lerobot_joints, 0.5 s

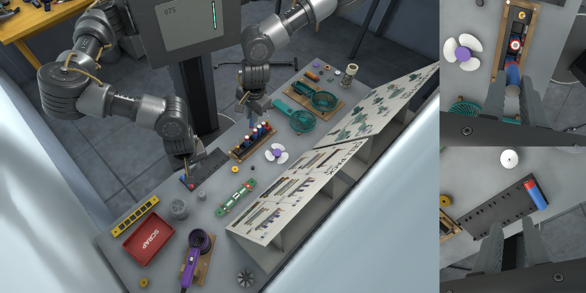R joints 105 20 -116 98 -65 19 -16, 512 -154 134, -12 7 -99, 4 -100 -7, 24. L joints 114 12 -114 120 -62 11 128, 429 91 173, 0 -1 -100, -92 -38 0, 17. Torso joints 731. Base. Camera 944 -168 924, -51 13 -85, 35 94 -6
{"right_j1.pos": 105.1, "right_j2.pos": 20.0, "right_j3.pos": -116.2, "right_j4.pos": 97.7, "right_j5.pos": -65.4, "right_j6.pos": 19.0, "right_j7.pos": -15.5, "right_grip.pos": 22, "left_j1.pos": 113.6, "left_j2.pos": 12.1, "left_j3.pos": -113.7, "left_j4.pos": 119.9, "left_j5.pos": -62.2, "left_j6.pos": 10.7, "left_j7.pos": 128.3, "left_grip.pos": 15, "t1.pos": 730.8, "forward.pos": 0.0, "left.pos": 0.0, "turn_left.pos": 0.0}

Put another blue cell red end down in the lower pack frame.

{"right_j1.pos": 104.5, "right_j2.pos": 22.2, "right_j3.pos": -122.2, "right_j4.pos": 105.9, "right_j5.pos": -61.2, "right_j6.pos": 6.6, "right_j7.pos": -30.2, "right_grip.pos": 22, "left_j1.pos": 113.7, "left_j2.pos": 12.2, "left_j3.pos": -113.7, "left_j4.pos": 120.0, "left_j5.pos": -62.3, "left_j6.pos": 10.8, "left_j7.pos": 128.3, "left_grip.pos": 0, "t1.pos": 730.0, "forward.pos": 0.1, "left.pos": 0.0, "turn_left.pos": 0.0}
